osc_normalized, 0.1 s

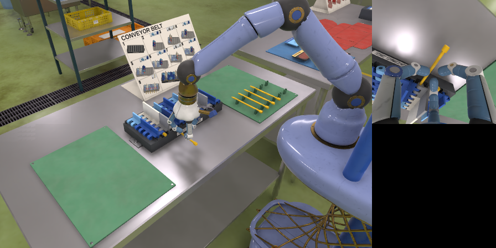R 436 371 57, 7 0 -100, 1 100 0, 19, tips 0 -18 132, 15 9 133, -15 9 133. Base. Camera -133 914 725, 56 -54 -62, -69 -72 0

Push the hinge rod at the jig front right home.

[-0.044, -0.002, 0.025, -0.025, -0.045, 0.060, 0.72, 0.000, 0.000, 0.000, 0.000, 0.000, 0.000, 0.000, 0.000, 0.000, 0.000, 0.000, 0.000]
